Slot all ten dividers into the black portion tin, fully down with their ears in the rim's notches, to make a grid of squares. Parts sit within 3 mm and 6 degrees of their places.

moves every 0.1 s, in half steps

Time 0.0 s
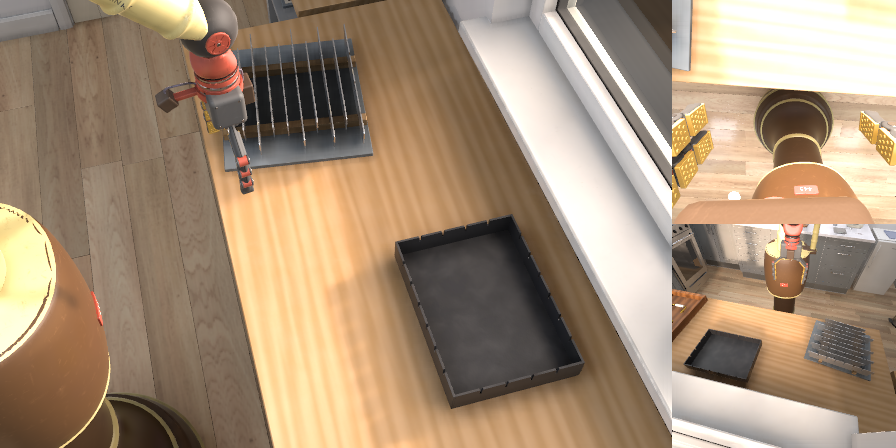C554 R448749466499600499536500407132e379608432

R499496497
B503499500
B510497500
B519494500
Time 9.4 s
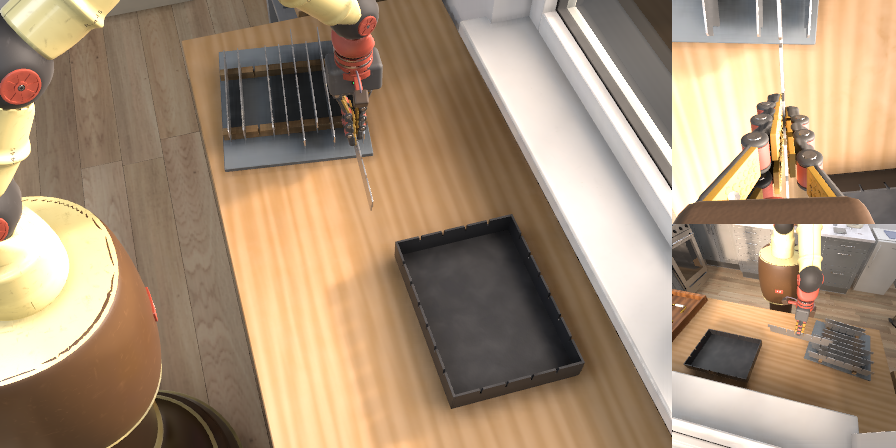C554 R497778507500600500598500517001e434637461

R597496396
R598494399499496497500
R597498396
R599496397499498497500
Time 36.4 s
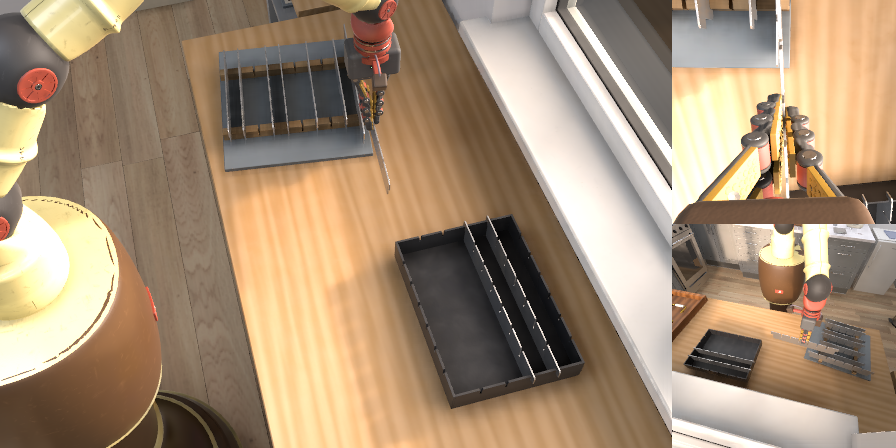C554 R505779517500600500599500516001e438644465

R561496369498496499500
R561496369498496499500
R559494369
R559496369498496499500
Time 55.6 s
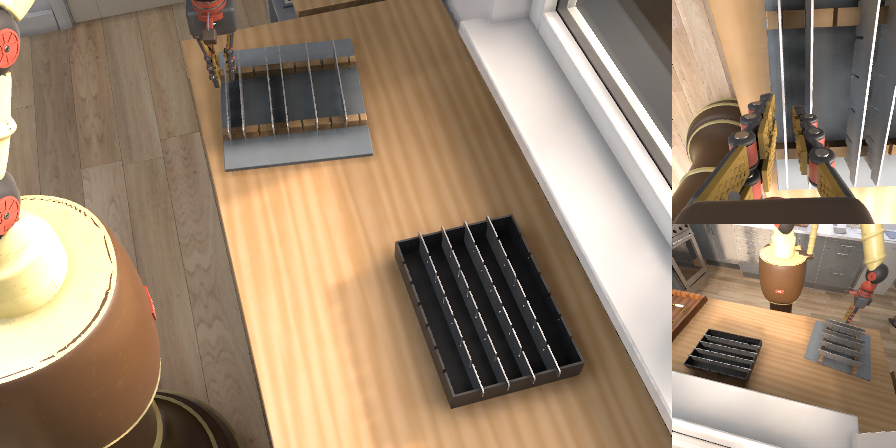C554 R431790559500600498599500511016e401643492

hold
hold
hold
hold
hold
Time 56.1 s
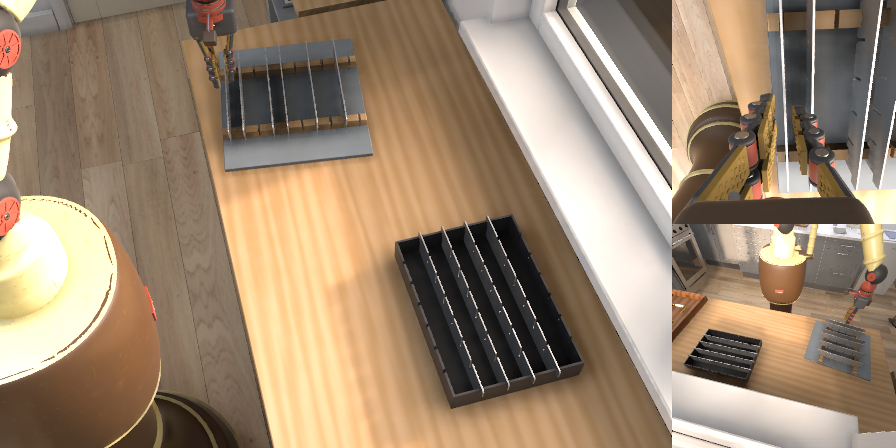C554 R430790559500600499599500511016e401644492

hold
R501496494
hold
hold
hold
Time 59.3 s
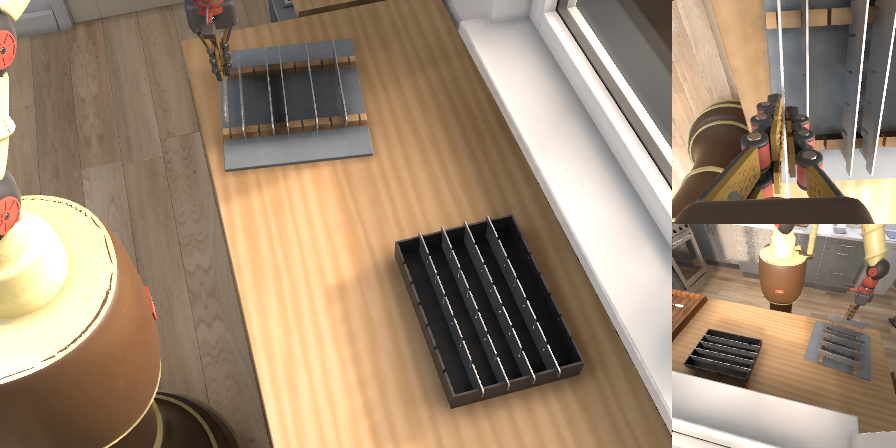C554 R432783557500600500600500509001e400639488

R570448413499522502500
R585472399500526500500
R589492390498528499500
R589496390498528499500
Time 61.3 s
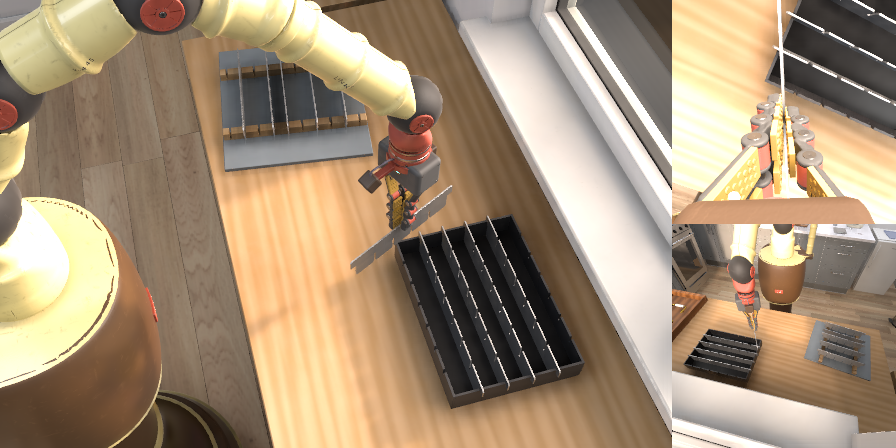C554 R519776452498600500564501423001e443636433

R589498390499528497500
R587498389497528497500
R589496390497528497500
R588496392498528499500
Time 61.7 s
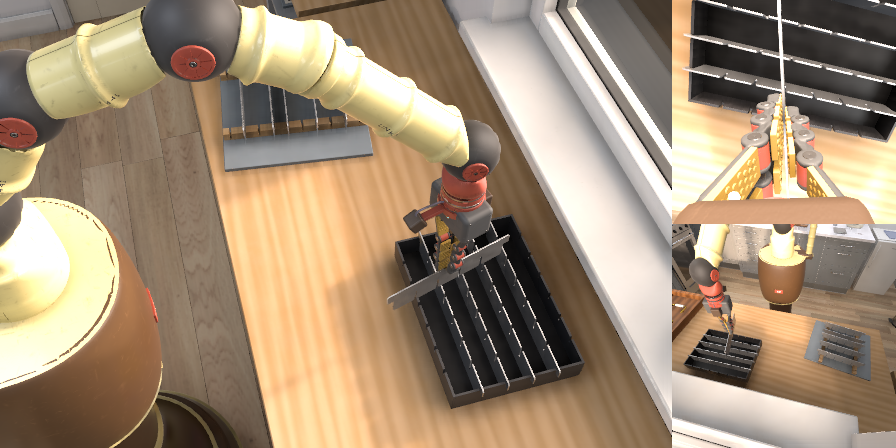C554 R537776430499600500547501412001e453644423

R587500394498528499500
R584508397499528497500
R573520412499524497500
R556532431499520497500
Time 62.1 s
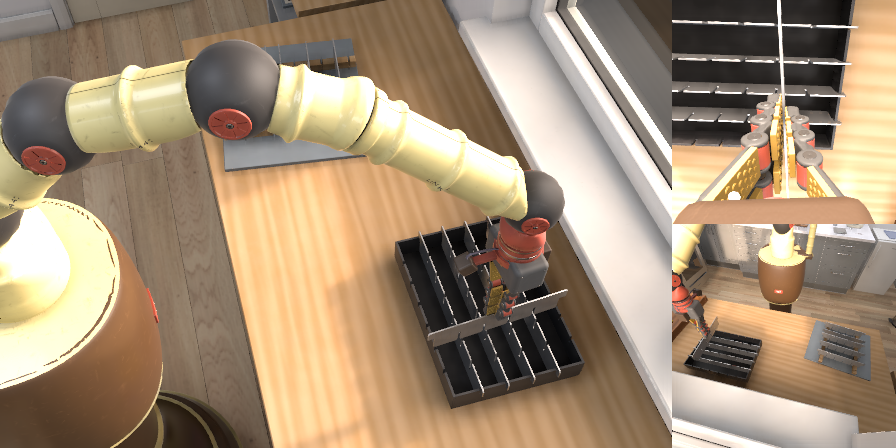C554 R553778411498600500532501405001e463657412

R530536461
R510530487
R499514502
hold
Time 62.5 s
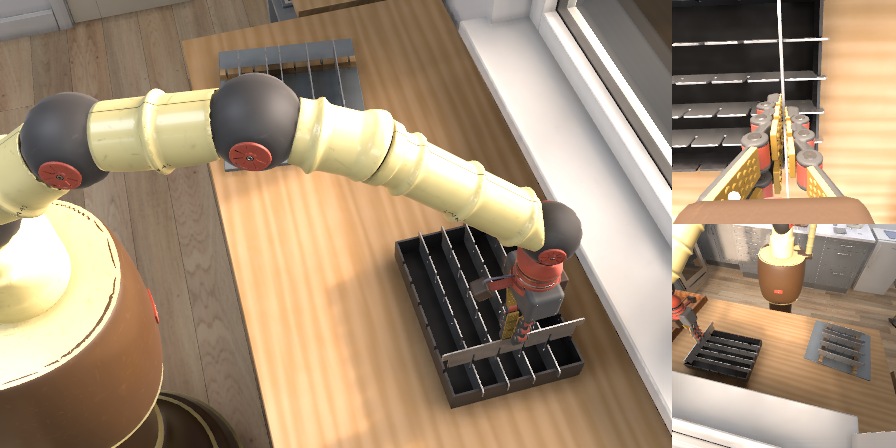C554 R559785404499600500526500403001e466664410

R497496501500502500500
hold
hold
R497506501
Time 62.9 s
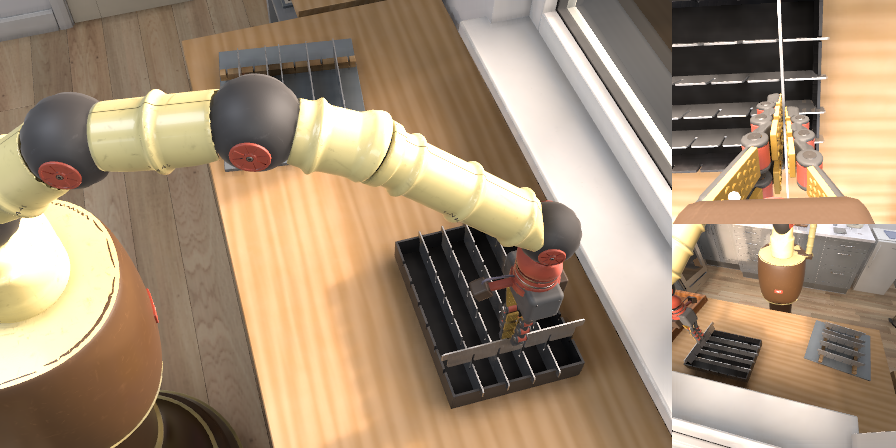C554 R559785404499600500525500403001e467664410

R497514501
R497528503
R499534502
R497532501
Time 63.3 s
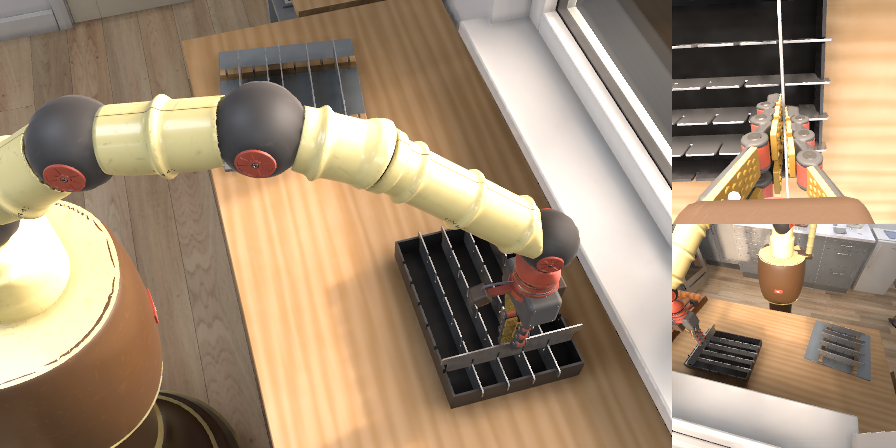C554 R559791404499600500525500403001e468668410

R497524501
R497516501
R496516500
R496522500
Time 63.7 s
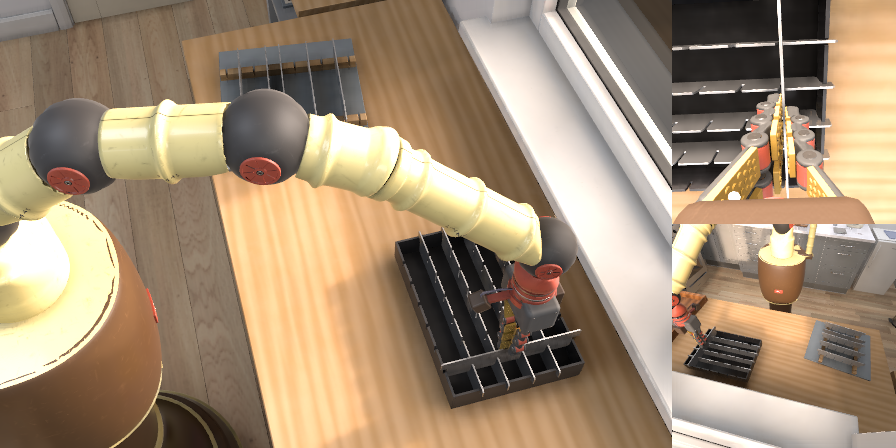C554 R559794404499600500525500403001e469670410

R496528500501500498514
R495530502501502498503
hold
R496504498500500500500
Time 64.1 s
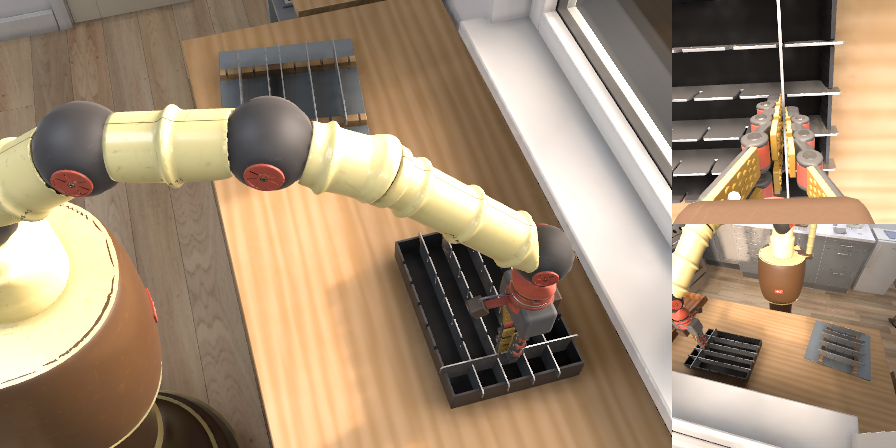C554 R559798405499600500524500403001e470673409

R494494498
hold
hold
R497496503
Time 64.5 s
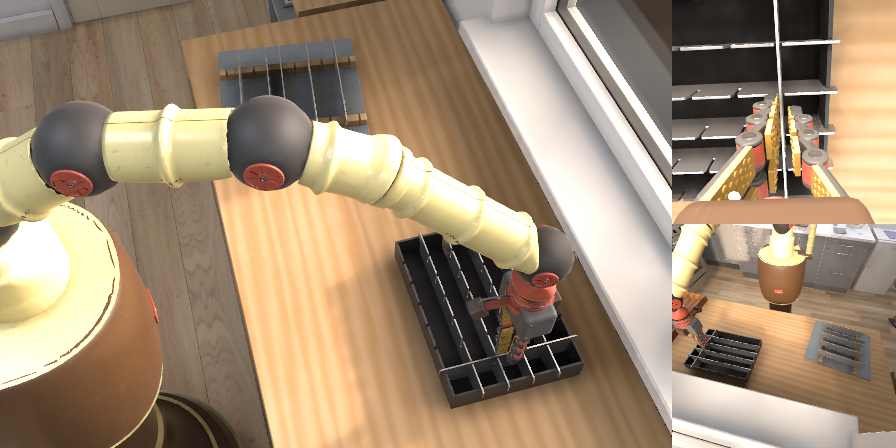C554 R559798404499600500525500403008e470672409

hold
hold
hold
hold
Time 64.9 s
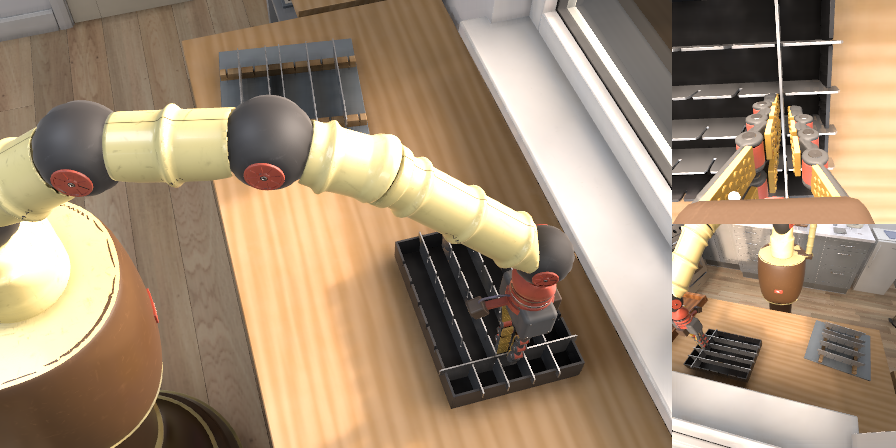C554 R559798404499600500525500403008e470672409

hold
R494496504
hold
hold
hold
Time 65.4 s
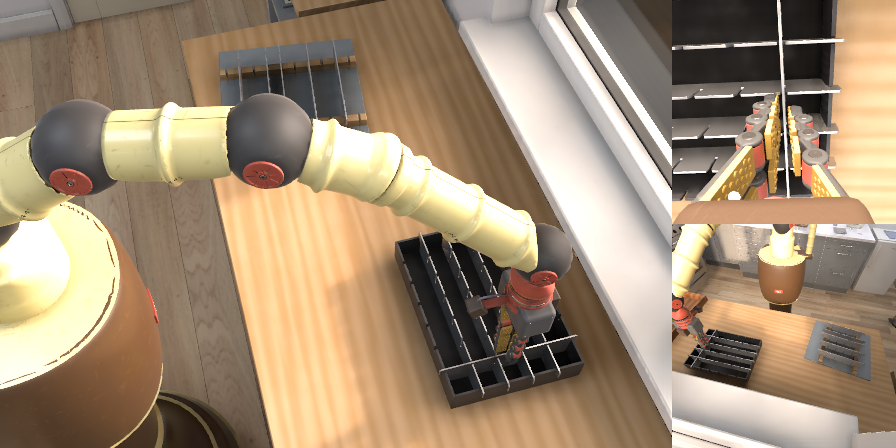C554 R559798405499600500525500403008e470672410

R497486503500500500507
R496476505500500500508
R494480515
R490496522
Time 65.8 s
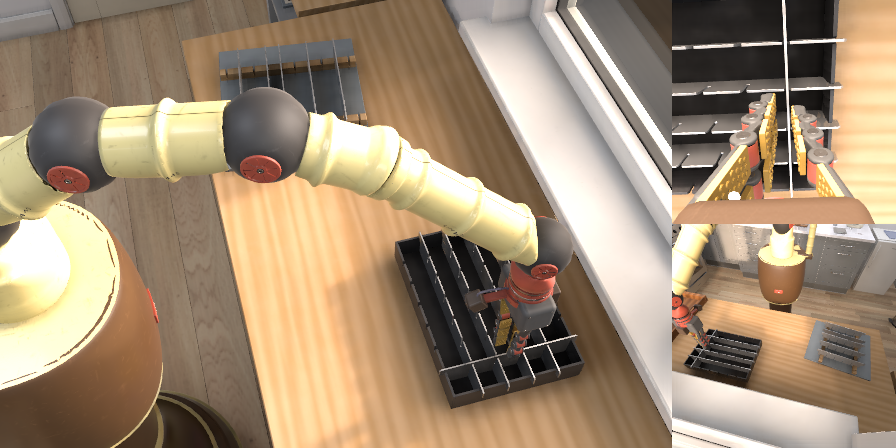C554 R559795406499600500525500403014e469670410

R489512519
R496514509
R497510501
hold
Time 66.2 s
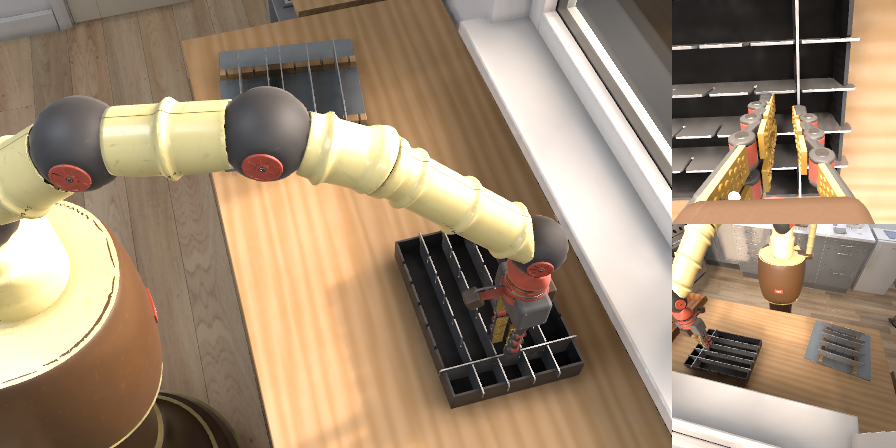C554 R558798408499600500525500403016e469671411

Re512504503
hold
hold
hold
R496488500
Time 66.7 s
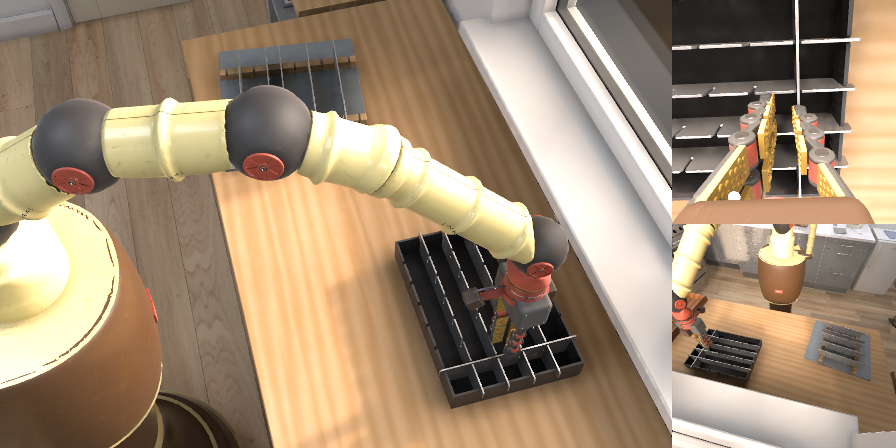C554 R558798408499600500525501403016e470670411

R494474504
R486448513498496499500
R471432531498492499500
R447438562500484500500
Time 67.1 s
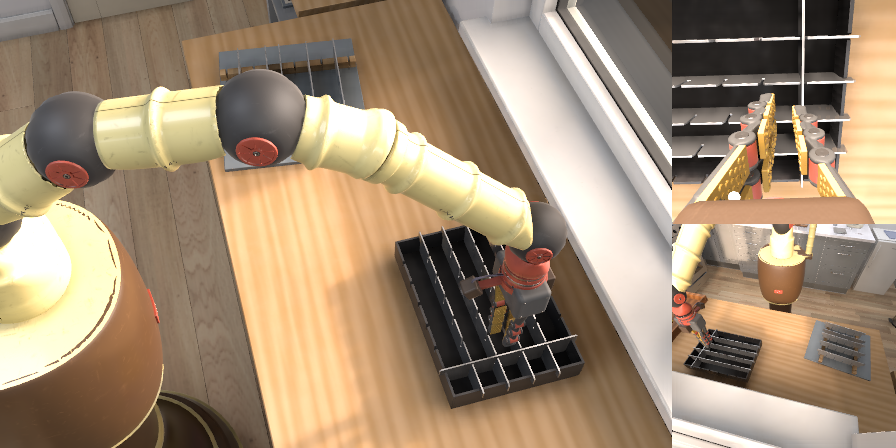C554 R556790410499600500527500404016e466663413

R427460588500478500500
R415482605500472500500
R414492609500470500500
R415498607501470503500
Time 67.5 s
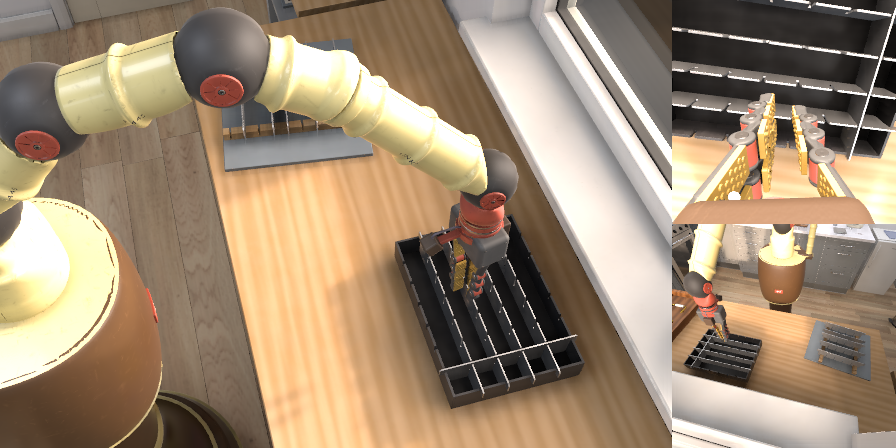C554 R540785430500600499544499410016e457650423

R415498605501472503500
R413496606501472503500
R412496608502472501500
R413496606502470501500
